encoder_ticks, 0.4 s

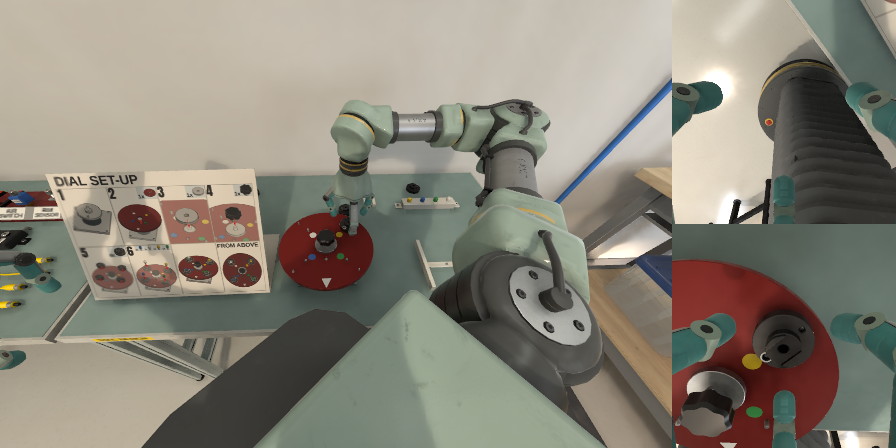R joints 100 73 -97 126 -121 110 -6, 373 -352 110, 0 0 -100, -92 -40 0, 74, tips 0 -45 146, 39 22 147, -38 23 146. L joints 114 43 -93 112 -109 119 -21, 432 197 240, 0 0 -100, 64 -77 0, 94, tips 0 55 147, 48 -27 147, -48 -27 146. Torso joints 317. Base. Camera 85 -53 531, 51 -45 -73, -66 -75 0
3191,2873,946,3479,666,3301,1979,74,0,-45,146,39,22,147,-38,23,146,3344,2540,995,3317,806,3400,1805,94,0,55,147,48,-27,147,-48,-27,146,317,0,0,2048

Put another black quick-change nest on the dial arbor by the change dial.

3229,2875,964,3353,655,3380,2045,75,0,-46,146,39,22,147,-39,23,146,3343,2539,995,3317,806,3400,1805,94,0,55,147,48,-27,147,-48,-27,146,317,0,0,2048
